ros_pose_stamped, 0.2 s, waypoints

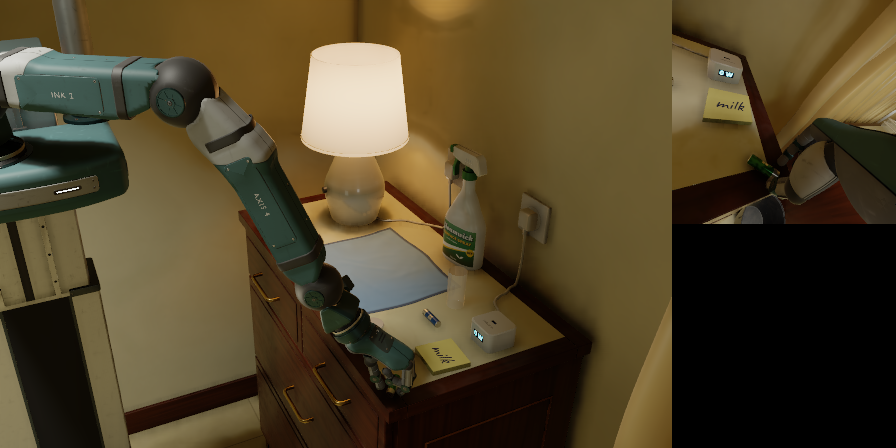R 418 540 24, -12 10 -99, 74 67 -2, 10, tips 15 29 124, 15 65 125, 6 43 74. Camera 1211 74 828, -80 37 -47, 42 91 -1
pose: {position: {x: 0.4177, y: 0.5403, z: 0.0239}, orientation: {x: -0.403, y: -0.912, z: -0.021, w: 0.076}}
gripper: {position: 0.0105}
thumb: {thumb_x: 0.0152, thumb_y: 0.0286, thumb_z: 0.1242}
index: {index_x: 0.0153, index_y: 0.0648, index_z: 0.1252}
middle: {middle_x: 0.0064, middle_y: 0.0435, middle_z: 0.0740}

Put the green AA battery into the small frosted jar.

pose: {position: {x: 0.4177, y: 0.5405, z: 0.0217}, orientation: {x: -0.402, y: -0.912, z: -0.022, w: 0.077}}
gripper: {position: 0.0108}
thumb: {thumb_x: 0.0154, thumb_y: 0.0284, thumb_z: 0.1242}
index: {index_x: 0.0158, index_y: 0.0653, index_z: 0.1251}
middle: {middle_x: 0.0063, middle_y: 0.0435, middle_z: 0.0741}
